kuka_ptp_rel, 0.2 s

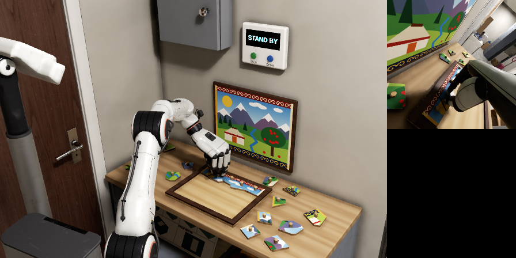R joints -18 43 69 -69 103 87, 711 54 41, 0 -5 -100, -5 -100 5, 3, tips 21 48 177, 23 80 179, 9 63 91, -15 60 81, -31 59 74. Torso joints 435. Base. Camera -583 -567 952, 78 44 -45, 47 -88 -5

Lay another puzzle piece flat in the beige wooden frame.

PTP_REL {A1 0.01, A2 -0.15, A3 -0.29, A4 -0.21, A5 0.47, A6 -0.48}
GRIP(10.3)
SET_thumb({thumb_x 0.4, thumb_y -4.5, thumb_z -0.1})
SET_index({index_x -0.5, index_y 6.6, index_z -0.1})
SET_middle({middle_x 0.1, middle_y -0.9, middle_z 3.0})
SET_ring({ring_x 0.2, ring_y -0.7, ring_z 2.2})
SET_little({little_x -1.0, little_y 0.2, little_z 2.5})
